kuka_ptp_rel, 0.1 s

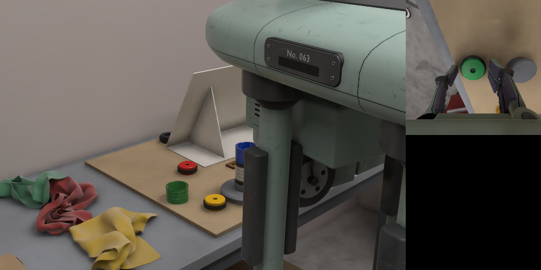R joints 94 94 -88 86 -86 92 -96, 583 -450 42, -1 0 -100, 100 -4 -1, 64. Torso joints 584. Base. Camera -424 534 613, 82 -45 -35, -49 -87 -2

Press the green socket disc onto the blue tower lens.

; hold
